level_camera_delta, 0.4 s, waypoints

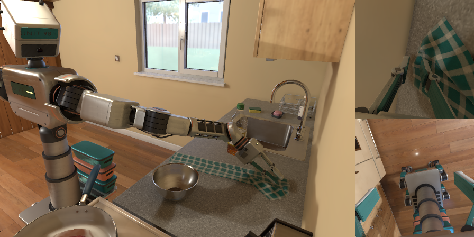R -844 356 710, 0 100 0, -84 0 54, 144. L 413 540 756, 69 57 -44, -48 82 31, 23. Camera 1499, 0 35 94, 100 -1 0

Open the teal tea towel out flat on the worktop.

R500500500500500500501 L430444549539528505508
